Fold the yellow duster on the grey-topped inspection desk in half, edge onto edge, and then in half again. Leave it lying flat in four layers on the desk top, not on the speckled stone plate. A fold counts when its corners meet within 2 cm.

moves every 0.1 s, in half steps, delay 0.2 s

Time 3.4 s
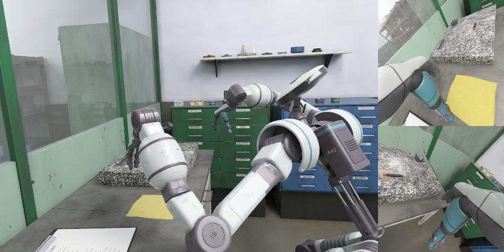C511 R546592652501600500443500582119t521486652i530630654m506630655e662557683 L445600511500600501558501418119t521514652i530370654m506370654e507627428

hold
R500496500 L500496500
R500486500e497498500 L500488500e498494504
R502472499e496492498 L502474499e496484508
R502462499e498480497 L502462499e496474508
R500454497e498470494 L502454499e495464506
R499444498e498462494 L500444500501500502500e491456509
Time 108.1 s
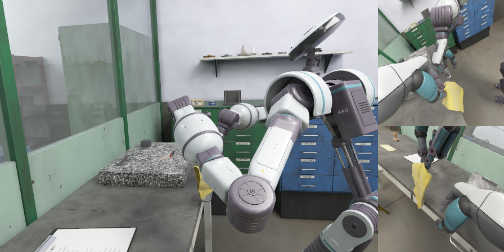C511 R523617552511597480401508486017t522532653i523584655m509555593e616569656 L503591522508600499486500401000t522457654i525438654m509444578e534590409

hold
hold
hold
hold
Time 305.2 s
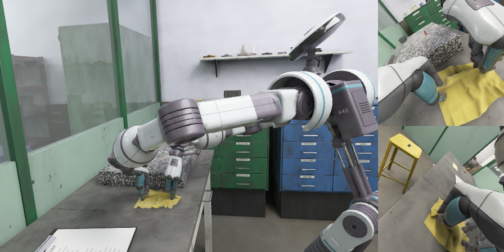C511 R474639530482598499481496402000t521547654i526566656m509556579e580577613 L441640539508600499480501402009t521463653i523421655m508446593e491540436

Lt500496500i501505500
hold
Lt500496500i501504500
Lt500496500i500504500
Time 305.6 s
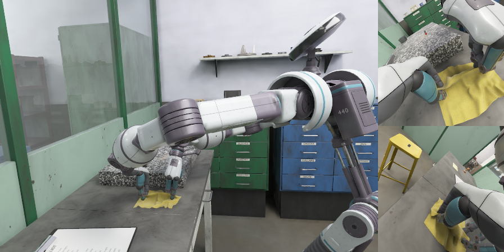C511 R474639530482598499481496402000t521547654i526566656m509556579e580577613 L441640539508600499480501402001t522458653i524427655m508446593e491540436

Li500504500
Lt499496500i500504500
Lt499496500i500504500
hold
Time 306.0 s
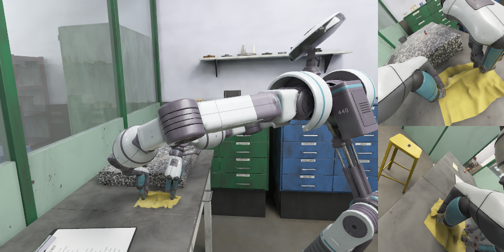C511 R474639530482598499481496402000t521547654i526566656m509556579e580577613 L441640539508600499480500402000t522454653i525433655m508446593e491540436

Lt500499500i500501500
Lt500494498i501506498m500500499
Lt501489497i502511497m500501496
Lt501486495i502514495
Lm500500496
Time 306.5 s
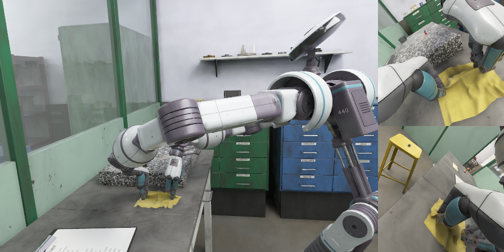C511 R474639530482598499481496402000t521547654i526566656m509556579e580577613 L441640539508600499480500402000t522453654i525433655m508446593e491540436

Lt501485495i503514495m500500496
Lt501483495m500500496
Li502513495m500500496
Lm500500496
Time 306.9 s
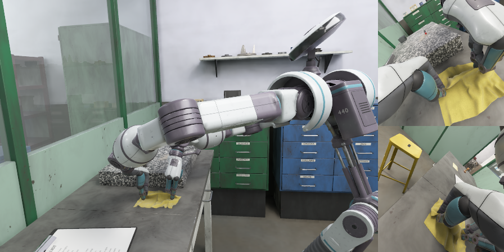C511 R474639530482598499481496402000t521547654i526566656m509556579e580577613 L441640539508600498480500402000t522454654i526436655m508446587e491540436

Lm500500496
Lm500500496
Lm500499497
hold
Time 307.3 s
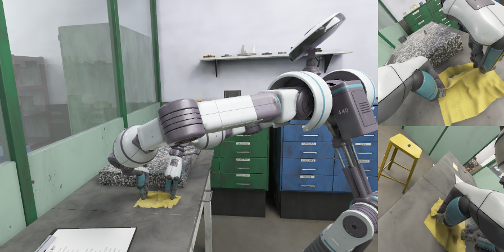C511 R474639530482598499481496402000t521547654i526566656m509556579e580577613 L441640539508600498480500402000t522454654i525435655m509446582e491540436

Lm500498499
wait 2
R497496500502502499500 L499502498
R499490498504502499500 L499492498
R502480499e495476506 L502476499
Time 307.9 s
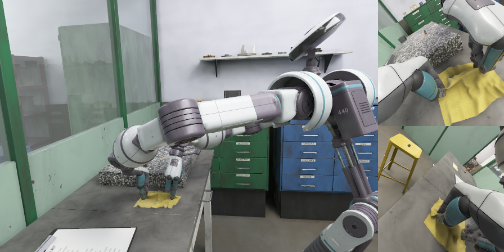C511 R474639530482598499481496402000t521547654i526566656m509556579e580577613 L441640539508600498480500402000t522454654i525435655m509444579e491539436

R507470500e498474511 L506458501
R513454505e502472520 L514442502
R522446506e505474528 L521436502
R531440512e511470539 L530436508
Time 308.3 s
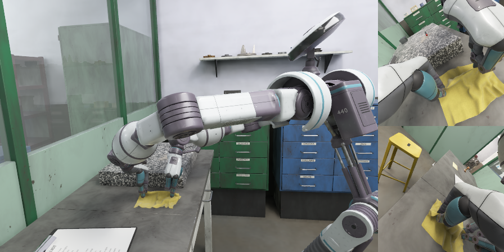C511 R474635530482598502480498402000t521547654i526566656m509556579e580573614 L441636539508600498480500402000t522455654i525436655m509444579e491533436

R540442518 L539440516
R550448528 L551448527
R560458538 L558458537e507448507
R563470551 L563472551e501462514
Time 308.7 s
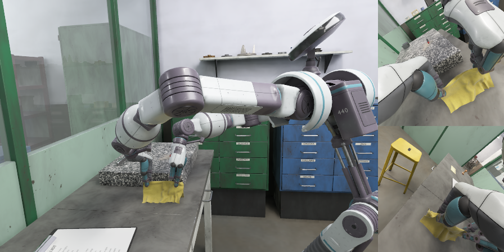C511 R481622533482598502480498402000t521547654i526566656m509556579e584567625 L448621541508600498480500402000t522455654i525436655m509444579e493514437

R562482559 L562482559
R552494559 L554494558
R538500554e540500545 L540500552
R525504539e528498529 L525504539
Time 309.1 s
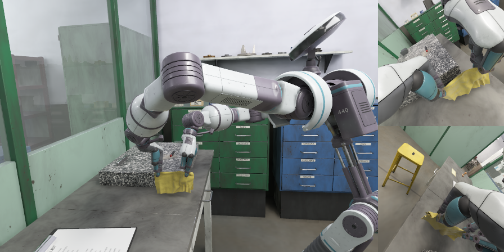C511 R492616542482598502480498402000t521547654i526566656m509556579e592565636 L459616549508600498480500402000t522455654i525436655m509444579e493509439

R515506524e517500517 L515504524
R507504510 L505502511
R502504503500500497500
hold
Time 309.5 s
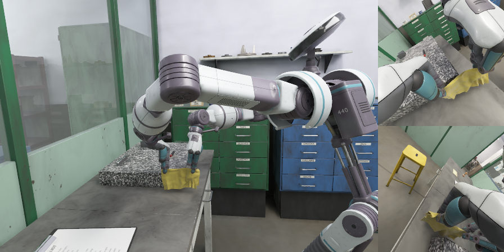C511 R498617550482598501480498402000t521547654i526566656m509556579e599566643 L466616558508600498480500402000t522455654i525436655m509444579e490510443

L500500500
hold
hold
R501500502
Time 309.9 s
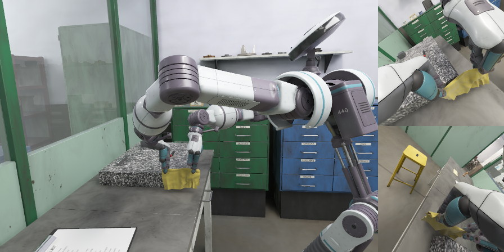C511 R499617551483599501480498402000t521547654i526566656m509556579e599565643 L466616558508600498480500402000t522455654i525436655m509444579e490511443

hold
hold
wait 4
R497502490 L494502492
R495506479 L488506479
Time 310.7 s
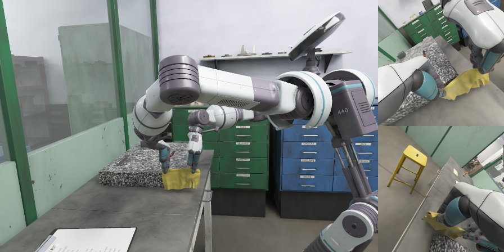C511 R499617551483599501480498402000t521547654i526566656m509556579e599565643 L466616558508600498480500402000t522455654i525436655m509444579e490511442

R491512460 L482510461e509494486
R488516445 L480514445
R488518432 L479516434
R486522429 L481520430
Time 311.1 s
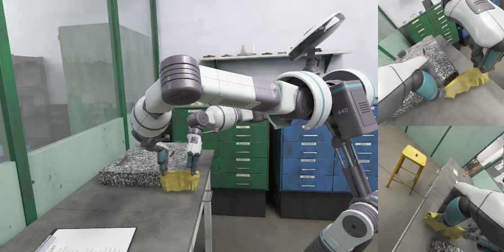C511 R497618545483599501480498402000t521547654i526566656m509556579e597566641 L463618553508600499480500402000t522455654i525436655m509444579e491511441

R485522427e466506456 L483522428
R486524429e466506456 L483526428
R487530433e470510455 L484530430e517500476
R487536438e475524454 L488536435e512512476
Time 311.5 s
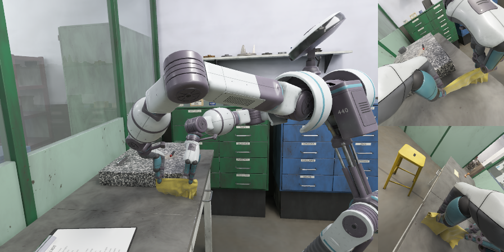C511 R494623531484599501480498402000t521547654i526566656m509556579e589568632 L460622539508600499480501402000t522455654i525436655m509444579e495508435

R490542441e485550452 L488542442
R490550448e491562450 L490550448
R491552457e494552457 L490550455
R493546466e498544462 L492544464498500501500
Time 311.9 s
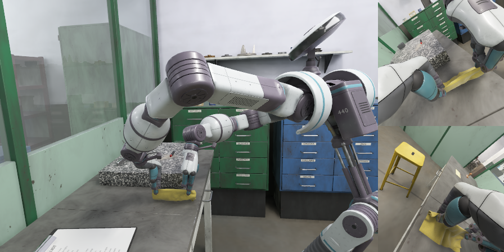C511 R492631518484599501480498402000t521547654i526566656m509556579e584573622 L457630526508600499480501402000t522455654i525436655m509444579e498510431

R496534474e502546469 L495536472
R497520482e504538475 L497522482
R499510491 L500510493
hold
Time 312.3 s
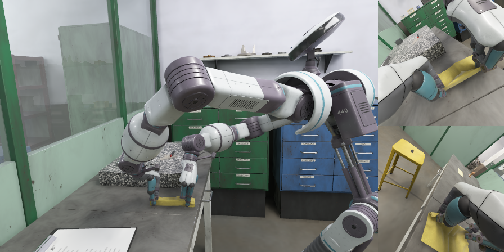C511 R490639511483599501480498402000t521547654i526566656m509556579e583585612 L455639519508600498480500402000t522455654i525436655m509444579e498513430

L500502500
hold
hold
hold
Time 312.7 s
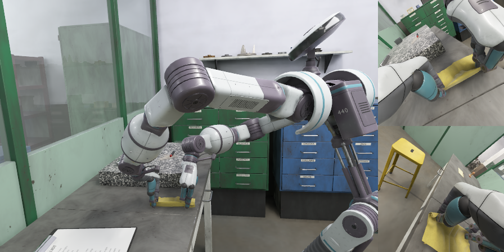C511 R490640511483599501480498402000t521547654i526566656m509556579e584586612 L455639519508600498480500402000t522455654i525436655m509444579e497514430

R499500498t501511496i501487496m500500501 L499498498t501486496i502510497m500500501
R499498496500502500500t500500498i498504500m500499506 L499496496t500498499i500497500m500501506e504504492
R498498494500504500500t500486500i497516500m500499511 L498494494t500512499i498483501m500501510e508506487
R500496493501504502500t501482500i498519500m500501509 L498496494t500517499i497479500m500499509
R499498491500504500500t501482501i498519500m500501508 L499498491t500517500i497479500m500500507
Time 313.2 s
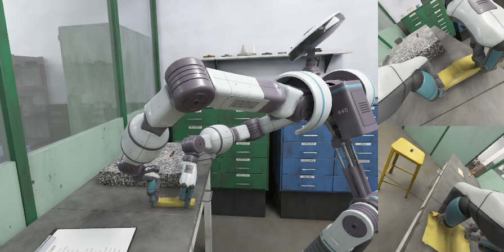C511 R490639510483599502479498402000t521545653i524570656m509554585e583585611 L455639518508600498480500402000t522456653i525432656m509445585e498514428

R499494491500506500500t500491500i499509499m500500503 L499496491t500509500i499489499m500500503
R499496491500506500500t500497500m500500502 L499494491m500500502
R499494491m500499501 L498494494m500501502
R498494494500504500500 L498494494
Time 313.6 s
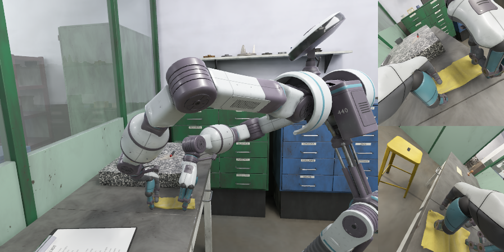C511 R490639509483599502476498403022t522529653i522587655m509555592e583585611 L455638517508600498480500402022t522471653i523413655m509445591e499514428

R499496496 L499496496t500499500
R500498497 Lt500499500
hold
hold
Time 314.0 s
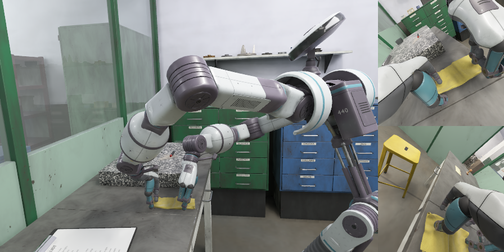C511 R490638507483599503474498403022t522528653i522587655m509554593e582585611 L455637515508600498479500402022t522472653i523413655m509446593e499513428

L499500498
R498498501500502500500 L499498498500502500500
R500490507499508498500 L497490500500508500500
R502478513498518497500 L496480501500518500500
R505468524498530494500 L493470500500530500500
